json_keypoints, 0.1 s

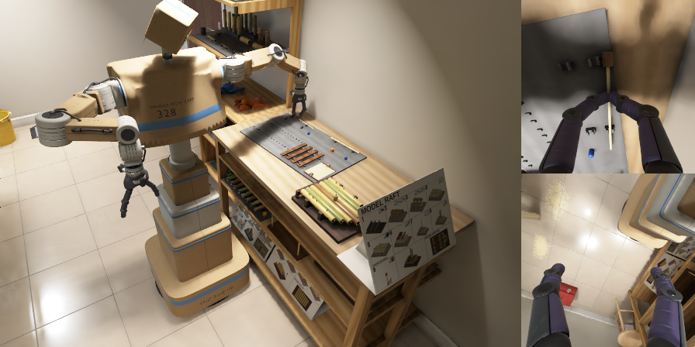R 316 -275 143, -4 -4 -100, -35 94 -3, 126, tips 0 -74 146, 0 74 147. L -81 753 29, 5 0 -100, 3 100 0, 0, tips 0 7 145, 0 -3 145. Base. Camera 1363 -426 1010, -67 43 -60, 53 85 1
{"right": {"points": [320.8, -269.5, 262.4, 342.0, -343.1, 144.6, 290.6, -206.4, 140.6], "thumb": [0.0, -74.4, 146.1], "index": [0.0, 73.7, 146.7]}, "left": {"points": [-87.4, 753.1, 149.3, -80.6, 763.4, 29.5, -81.1, 743.4, 29.4], "thumb": [0.0, 7.1, 145.0], "index": [0.0, -3.4, 144.6]}, "base": [0.0, 0.0, 0.000]}

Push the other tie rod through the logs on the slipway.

{"right": {"points": [320.9, -269.6, 262.2, 342.0, -343.3, 144.5, 290.6, -206.6, 140.4], "index": [0.0, 73.6, 146.8]}, "left": {"points": [-77.9, 752.6, 147.9, -70.9, 762.8, 28.1, -71.5, 742.8, 28.0], "thumb": [0.0, 4.0, 143.8], "index": [0.0, -0.1, 143.7]}}
